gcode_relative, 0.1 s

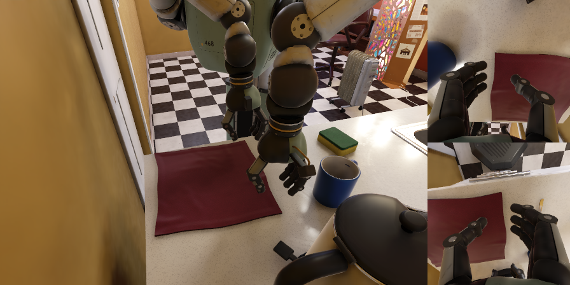R 310 167 969, 1 10 -99, -68 73 7, 42, tips 0 -31 145, 23 29 146, 0 29 146, -23 29 146. L 463 311 976, 0 0 -100, 67 -74 0, 43, tips 0 32 145, 23 -29 147, 0 -29 147, -23 -29 147. Camera 833 397 1372, -67 -43 -61, -52 85 -4

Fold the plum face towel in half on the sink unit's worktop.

T1 G91 G1 X0.0 Y0.0 Z0.0 A0.0 B0.0 C0.0 S42.9
